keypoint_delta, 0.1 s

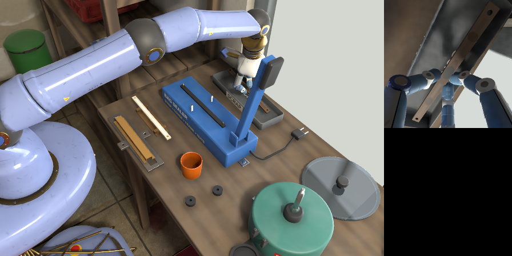R 184 713 850, 8 98 16, 86 -15 50, 12, tips 0 -20 147, 9 6 146, -9 6 146. Base. Camera 1562, 0 73 69, 100 0 0

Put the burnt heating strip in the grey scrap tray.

R500519500511499506490502494t500505498i499496499m500497499 B500500500
